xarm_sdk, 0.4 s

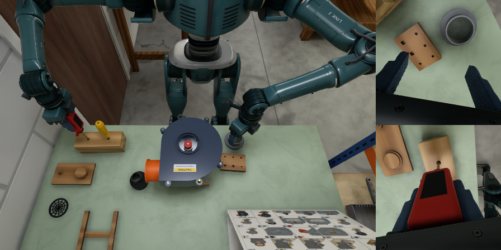R 346 -482 976, 0 -1 -100, -100 -2 0, 42. L 370 131 923, 0 0 -100, -64 77 0, 79. Base. Camera 736 -60 1635, -50 -1 -87, 0 100 -1
right.set_servo_cartesian([345.6, -482.5, 976.0, 179.9, -0.6, -88.8])
right.set_gripper_position(323)
left.set_servo_cartesian([370.0, 130.7, 922.8, 180.0, 0.0, -140.1])
left.set_gripper_position(613)
base.move(0.0, 0.0, 0.0)

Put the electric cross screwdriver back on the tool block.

right.set_servo_cartesian([345.1, -482.6, 966.3, 180.1, -0.1, -88.8])
right.set_gripper_position(225)
left.set_servo_cartesian([370.1, 130.8, 923.0, 179.9, 0.0, -140.1])
base.move(0.1, 0.1, 0.0)
